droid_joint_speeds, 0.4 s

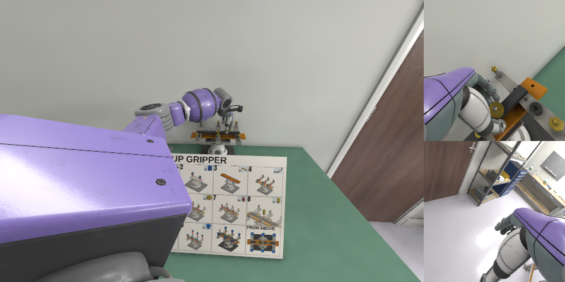R joints 45 110 21 99 103 -92 23, 380 -438 475, 0 0 -100, 98 -18 0, 96, tips 15 -12 123, 21 106 124, 4 106 125, -13 107 122. L joints 91 78 -60 66 61 -62 38, 514 653 168, 1 1 -100, -69 -72 -2, 34, tips 15 -22 124, 24 -72 125, 6 -71 125, -10 -41 60. Torso joints 432. Base. Head 63 32. Camera 127 80 517, 39 76 -52, 89 -45 0

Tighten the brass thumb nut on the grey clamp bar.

[0.00, 0.00, 0.00, 0.00, 0.00, 0.00, 0.00, 0.00, 0.000, 0.000, 0.000, 0.000, 0.000, 0.000, 0.000, 0.000, 0.000, 0.000, 0.000, 0.000, 0.37, -0.57, -0.19, -0.51, -0.74, -1.01, 1.51, 0.66, 0.000, 0.000, 0.000, 0.000, 0.000, 0.000, 0.000, 0.000, 0.000, 0.000, 0.003, 0.011, 0.000, 0.000, 0.000, 0.000, 0.00, 0.00]
